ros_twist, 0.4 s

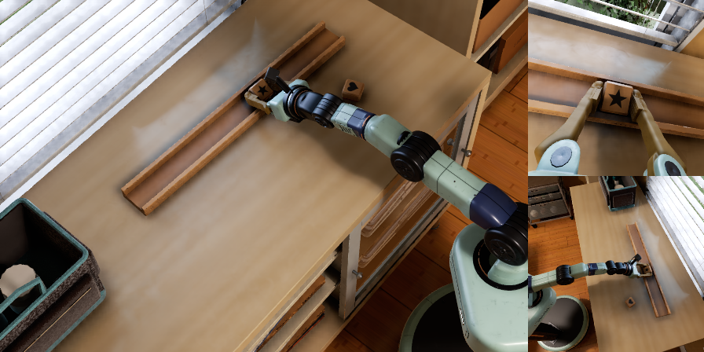R 482 -445 34, 57 -66 -50, -76 -66 0, 38. Camera 478 710 1510, 1 -54 -84, -100 7 -5

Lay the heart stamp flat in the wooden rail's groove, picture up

twist: {linear: {x: 0.000, y: 0.000, z: 0.000}, angular: {x: 0.00, y: 0.00, z: 0.00}}
gripper: {position: 0.052}
